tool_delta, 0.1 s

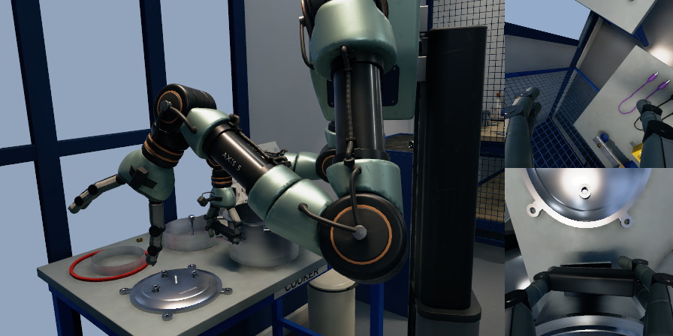R -99 448 1226, 0 100 0, -71 0 71, 76, tips 0 -48 146, 12 46 146, -12 46 146. L -232 237 694, -56 82 13, 79 58 -19, 126, tips 0 75 145, 12 -74 147, -12 -74 147. Base. Camera 556, -1 20 98, 100 4 0

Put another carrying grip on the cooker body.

R500498496500500500485t500521497i500482498m500482498 L500500499500500500500 B500500500
